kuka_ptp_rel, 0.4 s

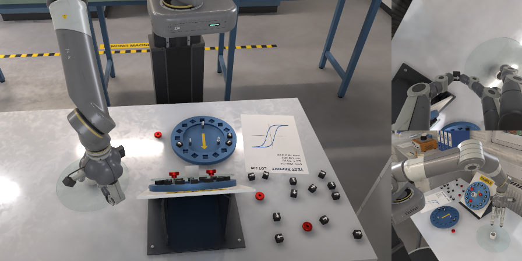R joints 56 68 40 87 137 -56 -8, 585 -305 831, -2 -4 -100, -86 -51 3, 12, tips 0 -19 176, 30 103 173, 0 16 178, -30 99 175. Torso joints 858. Base. Camera 1176 -184 1600, -71 15 -69, 20 98 1

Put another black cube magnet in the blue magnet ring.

PTP_REL {A1 3.03, A2 -7.14, A3 -0.92, A4 19.64, A5 -13.06, A6 10.34, A7 -1.94}
GRIP(0.1)
SET_index({index_x 0.0, index_y -0.2, index_z -0.7})
SET_ring({ring_x 0.0, ring_y -3.1, ring_z 1.4})
